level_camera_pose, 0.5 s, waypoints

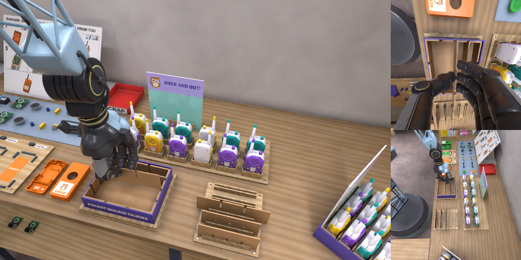R -182 542 450, 9 99 9, 25 -12 96, 0, tips 0 -11 175, 30 9 178, 0 9 178, -30 9 178. Camera 650, 2 67 74, 100 -3 0
R454636363509599509525488596000t500500500i500500500m500500500r500500500

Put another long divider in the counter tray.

R455642363506599511525488596000t500525487i500486493m500485493r500486494
